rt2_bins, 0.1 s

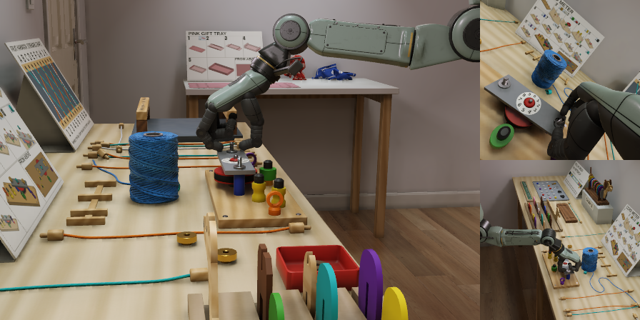R 628 -13 64, 0 0 -100, 98 19 0, 17, tips 23 31 128, 23 80 130, 8 53 85, -13 49 76. Camera 514 1228 318, 7 -97 -21, -100 -8 1

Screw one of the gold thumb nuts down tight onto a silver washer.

0 128 128 128 128 128 128 221 128 128 128 128 128 128 128 128 128 128 128 129
